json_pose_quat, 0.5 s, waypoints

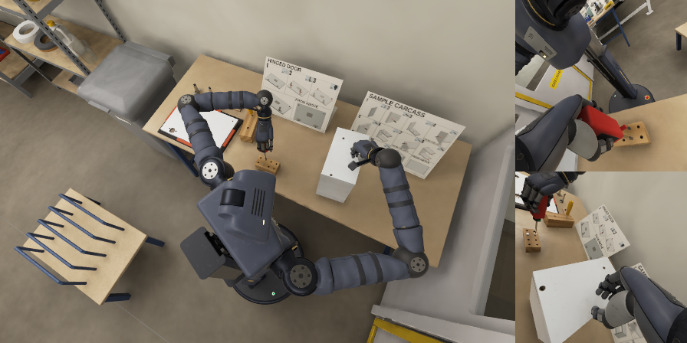R 541 -39 308, 0 0 -100, 43 90 0, 20, tips 15 29 124, 21 64 126, 4 64 125, -13 66 122, -28 68 109. L 333 312 216, 2 -2 -100, 72 70 0, 35, tips 17 -22 124, 22 -72 126, 5 -73 125, -12 -65 122, -27 -84 110. Base. Camera 32 -226 1282, 17 38 -91, 78 -61 -11
{"right": {"position": [0.541, -0.039, 0.308], "rotation": [0.000, 0.222, 0.975, 0.001], "gripper": 0.020, "thumb": [0.015, 0.029, 0.124], "index": [0.021, 0.064, 0.126], "middle": [0.004, 0.064, 0.125], "ring": [-0.013, 0.066, 0.122], "little": [-0.028, 0.068, 0.109]}, "left": {"position": [0.333, 0.312, 0.216], "rotation": [0.014, 0.390, 0.921, -0.004], "gripper": 0.035, "thumb": [0.017, -0.022, 0.124], "index": [0.022, -0.072, 0.126], "middle": [0.005, -0.073, 0.125], "ring": [-0.012, -0.065, 0.122], "little": [-0.027, -0.084, 0.110]}, "base": [0.000, 0.000, 0.000]}

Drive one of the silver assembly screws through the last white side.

{"right": {"gripper": 0.021, "thumb": [0.015, 0.028, 0.125], "middle": [0.004, 0.065, 0.126]}, "left": {"position": [0.332, 0.312, 0.273], "rotation": [0.010, 0.390, 0.921, -0.004], "gripper": 0.020, "thumb": [0.020, -0.068, 0.103], "index": [0.020, -0.041, 0.114], "middle": [0.004, -0.055, 0.119]}}
